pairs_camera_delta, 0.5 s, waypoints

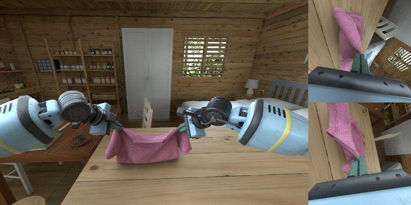R 115 125 527, -40 47 79, -3 -86 50, 3. L -153 107 502, 36 46 81, -3 -86 50, 2. Base. Head 0 18. Camera 1329, 0 -95 -31

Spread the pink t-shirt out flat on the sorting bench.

R: position x=+5 y=+70 z=-46 rotation rx=-8.2 ry=-1.4 rz=+1.2 grip=-3 | L: position x=+1 y=+75 z=-51 rotation rx=-9.0 ry=+1.7 rz=-2.1 grip=+3 | base forward=+0 left=+0 turn_left=+0.0
